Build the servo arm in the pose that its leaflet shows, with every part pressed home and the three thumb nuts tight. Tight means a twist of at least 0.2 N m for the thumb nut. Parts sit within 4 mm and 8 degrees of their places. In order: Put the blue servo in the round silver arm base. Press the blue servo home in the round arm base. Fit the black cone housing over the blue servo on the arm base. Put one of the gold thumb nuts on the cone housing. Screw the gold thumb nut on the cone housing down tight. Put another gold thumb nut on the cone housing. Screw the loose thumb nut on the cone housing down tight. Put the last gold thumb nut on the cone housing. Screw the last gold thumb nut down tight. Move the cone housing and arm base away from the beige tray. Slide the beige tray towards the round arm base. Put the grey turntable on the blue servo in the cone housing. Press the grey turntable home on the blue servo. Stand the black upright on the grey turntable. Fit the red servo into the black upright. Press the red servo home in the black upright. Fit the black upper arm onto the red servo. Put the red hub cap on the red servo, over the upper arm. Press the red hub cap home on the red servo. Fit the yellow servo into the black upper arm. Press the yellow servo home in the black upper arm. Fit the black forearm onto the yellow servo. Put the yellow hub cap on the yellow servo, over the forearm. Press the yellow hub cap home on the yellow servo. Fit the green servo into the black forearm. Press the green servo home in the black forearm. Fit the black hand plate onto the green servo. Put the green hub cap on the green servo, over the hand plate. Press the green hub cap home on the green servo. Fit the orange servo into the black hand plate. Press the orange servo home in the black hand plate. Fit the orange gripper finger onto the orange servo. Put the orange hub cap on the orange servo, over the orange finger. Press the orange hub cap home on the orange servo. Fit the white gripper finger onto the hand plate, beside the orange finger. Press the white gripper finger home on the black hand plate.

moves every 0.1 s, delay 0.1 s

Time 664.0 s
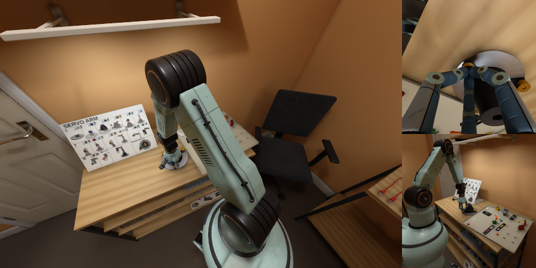C547 R455675348500600500452500588003t500490646i508504646m491505646e479533320 E452548

R500505500499551501500
R500503500500544500500m500500501
R499500500500509500500t500499501
R499497500500471500500i500502501
R500496500501454500500i501501500
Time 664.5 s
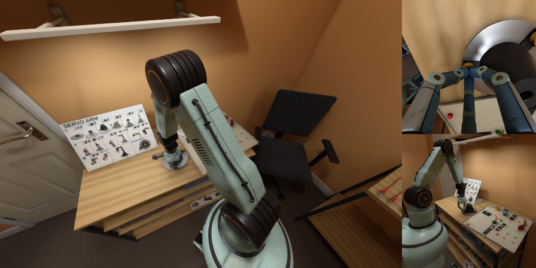C547 R456674348500600500517500598003t500491647i508505647m491505647e480533320 E452548

R500498500501450499500
R500502500500450499500
R500505500500453499500i500499500
R500504500500471500500
hold
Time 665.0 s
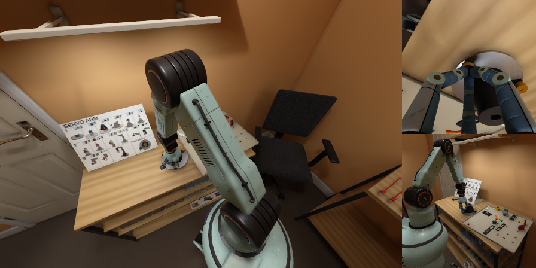C547 R456674348500600500434500575004t500490647i509506647m491505647e480533320 E452548

hold
R500502500500500500500t500499500m500501500
hold
hold
R500504500500522500500m501501500
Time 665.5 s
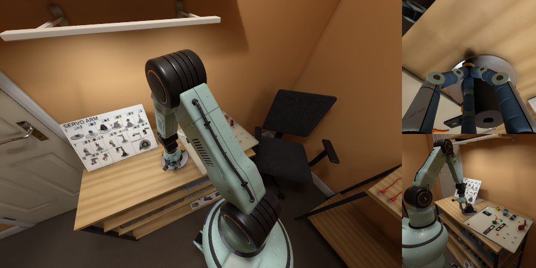C547 R455675348500600500427500568004t500490647i509505647m491504647e480533320 E452548

R500506500500543500500
R500506500499551500500i500501500m500501500
R500507500499551501500
R500505500500552501500
R500503500500545500500m500501500
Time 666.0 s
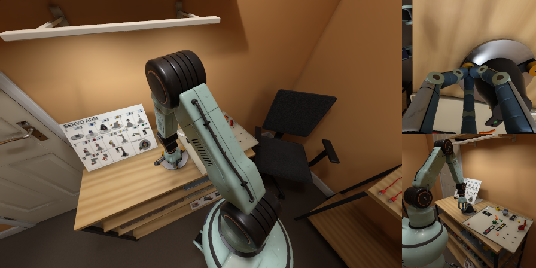C547 R455675348500600500487500599003t500490646i509505646m491505646e480533321 E452548

R499500500500509500500
R499496500500471500500
R500496500500454500500
R501498500500450499500
R500501500501450499500m500499500
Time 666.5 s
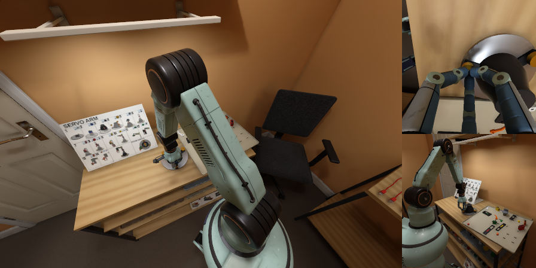C547 R456674348500600500483500598004t500490647i509505646m491506646e480532320 E452548

R499503500500457500500
R500506500500491500500
R501507500500530500500
R500506500500548500500
R500506500500552500500
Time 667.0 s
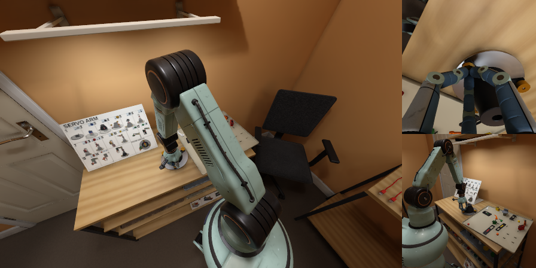C547 R455675348500600500451500587004t500490646i509505646m491505646e480533321 E452548

R500505500500551501500
R500503500500545501500m500500501
R499500500500509500500
R499497500500471499500t500499501
R500496500500454500500
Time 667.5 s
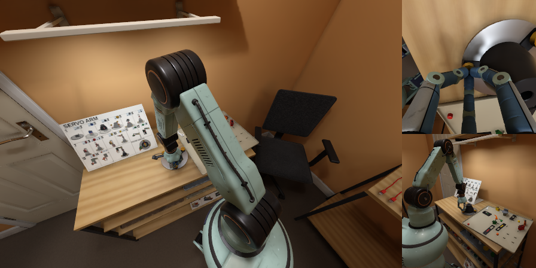C547 R456675348500600500517500598004t500490646i509505646m491505647e480533320 E452548

R500497500500450500500
R500501500500450499500t500501500
R500503500500456499500
R500506500500492500500
R500507500500530501500
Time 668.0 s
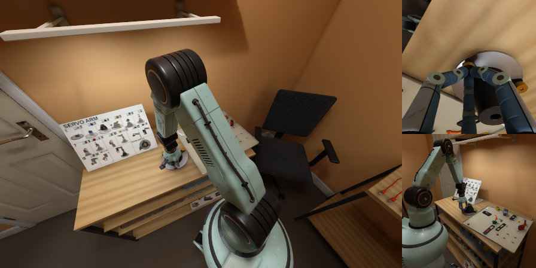C547 R456674348500600500435500576004t500490647i509505647m491505647e480533320 E452548

R500507500500548501500
R499507500500551500500t500499500m499500500
R499505500500551500500
R499503500500544501500
R499500500500509501500
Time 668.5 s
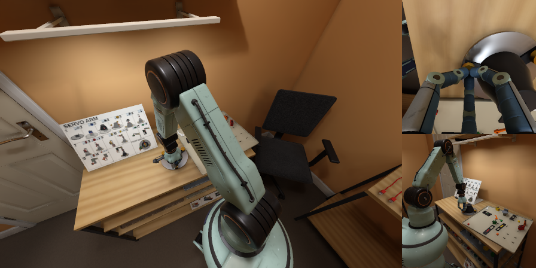C547 R456675348500600500506500600003t500491646i509505646m492505646e479533320 E452548

R499497500500472500500
R500496500500454499500
R500497500500449499500
R500500500500449500500
R500503500500457500500
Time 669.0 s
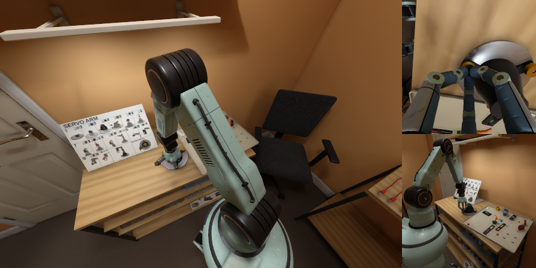C547 R456674348500600500464500593004t500490646i509505646m491505647e480532320 E452548

R500506500500493500500
R500507500500530500500
R500506500500547500500
R500506500500552501500
R500505500500552501500
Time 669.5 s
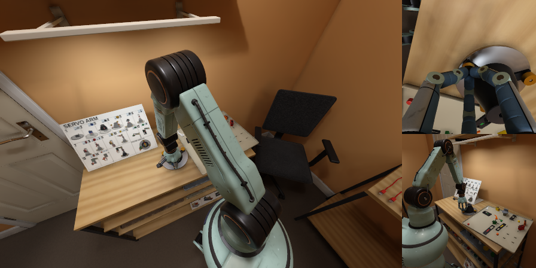C547 R455675348500600500468500595004t500490646i509505646m491505646e479533321 E452548

R500503500499544500500
R499500500500509500500m500499501
R499496500500470500500
R500496500500453500500
R500498500501450500500
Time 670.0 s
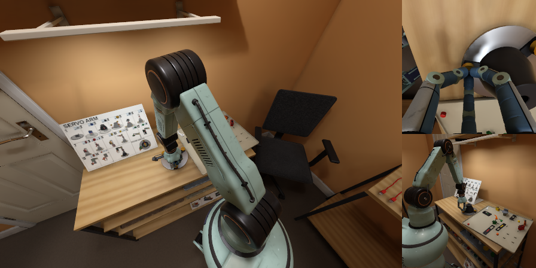C547 R456674348500600500502500600004t500490646i509505646m491505647e480533320 E452548

R500501500501450499500m500500499
R500503500500456499500
R500506500500492500500
R500507500500530500500
R500506500499547500500
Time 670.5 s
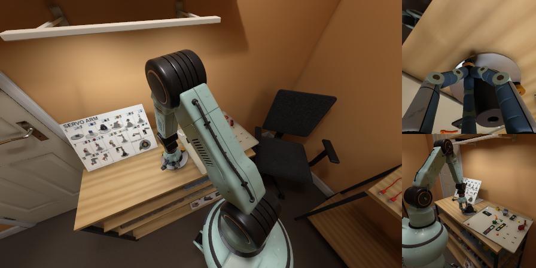C547 R456675348500600500438500579004t500490646i509505646m491505646e480533320 E452548

R500506500499552501500
R500505500500552501500m500500501
R500503500500544500500
R499500500500509500500t500499501
R499496500500471500500
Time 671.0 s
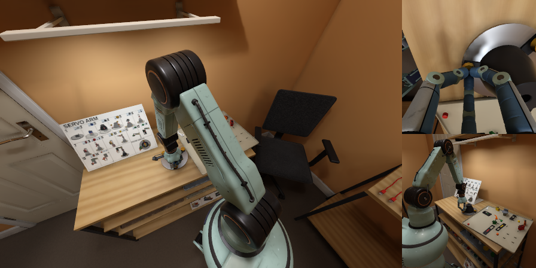C547 R456675348500600500521500598003t500491646i509505646m492505646e480533321 E452548

R499496500501453500500
R500498500501450499500
R500501500500450499500
R500503500500457500500
R500506500500493500500
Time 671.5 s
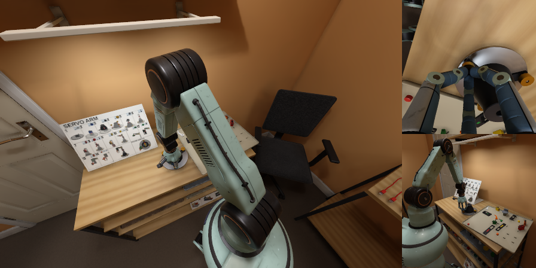C547 R455674348500600500447500585005t500489647i509505647m491505647e480533320 E452548

R500507500500530500500
R500507500500547500500
R500507499499551501500
R499505499499552501500
R499503499500545500500
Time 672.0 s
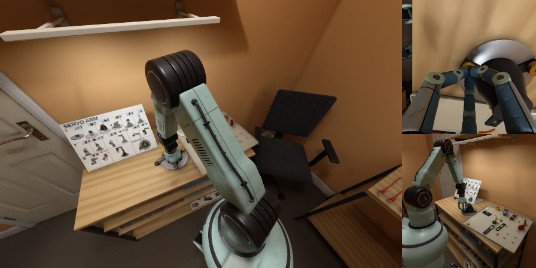C547 R456675348500600500487500599003t500491646i509504646m492506646e479533321 E452548

R499500499500509500500
R499497499500471500500m497497501
R500496500500454500500
R500497500500450500500m500499500
R500502500500449499500m501501500
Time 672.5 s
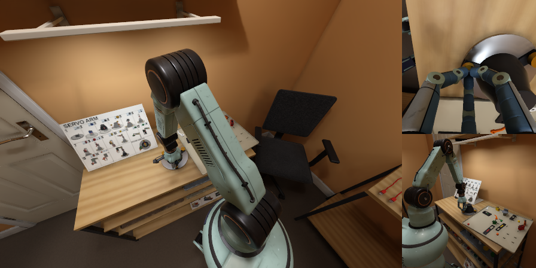C547 R456674348500600500483500599004t500490647i509505646m491504647e480533320 E452548

R500505500500452499500
R500504500500471500500
R500501500500490500500
Rm500501500
R500501500500500500500
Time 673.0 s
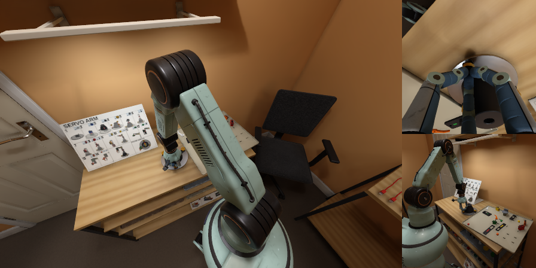C547 R456675348500600500427500568003t500490647i509505646m492504647e480533320 E452548

hold
hold
R500504500500522500500
R500506500500543501500m500501500
R500507500500550501500m499501500
R499507500500551500500
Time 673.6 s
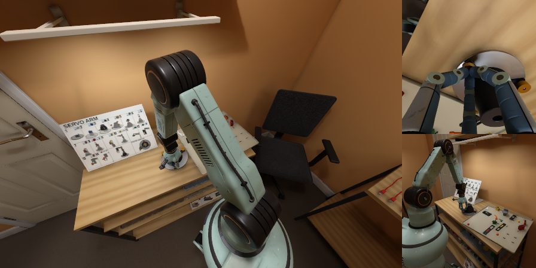C547 R455675348500600500451500587002t500491646i509504646m493506646e479533321 E452548

R499506500500552500500m497499501
R499503500500545501500t500497502
R499500500500509501500t500496502i500503502m496497502
R500497499500471500500i500502501
R500497499500454499500m497498501
